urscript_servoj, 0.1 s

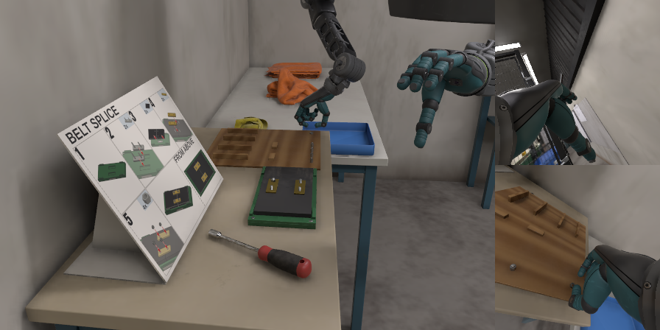R joints -45 69 -36 137 -22 -85 133, 142 -344 19, 0 1 -100, 58 -82 0, 10, tips 17 29 106, 17 65 108, 6 43 74, -10 40 66. L joints -9 45 -14 130 -44 -52 78, 539 324 299, 79 22 -57, -55 -15 -82, 96, tips 15 12 123, 21 -106 124, 4 -106 125, -13 -107 122. Torso joints 550. Base. Camera 1045 698 479, -49 -78 -39, -84 54 -2
servoj([-0.7887, 1.2037, -0.6317, 2.3916, -0.3922, -1.4906, 2.3238]) # right
rq_move(229) # right
set_thumb([0.017, 0.029, 0.106]) # right
set_index([0.017, 0.065, 0.108]) # right
set_middle([0.006, 0.043, 0.074]) # right
set_ring([-0.010, 0.040, 0.066]) # right
servoj([-0.1652, 0.7912, -0.2494, 2.2637, -0.7635, -0.9158, 1.3569]) # left
rq_move(0) # left
set_thumb([0.015, 0.012, 0.123]) # left
set_index([0.021, -0.106, 0.124]) # left
set_middle([0.004, -0.106, 0.125]) # left
set_ring([-0.013, -0.107, 0.122]) # left
set_torso([0.550])
set_base([0.000, 0.000, 0.0000])

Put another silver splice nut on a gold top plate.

servoj([-0.7671, 1.1591, -0.6453, 2.3349, -0.4088, -1.4581, 2.3085]) # right
rq_move(228) # right
set_thumb([0.017, 0.029, 0.107]) # right
set_middle([0.006, 0.044, 0.074]) # right
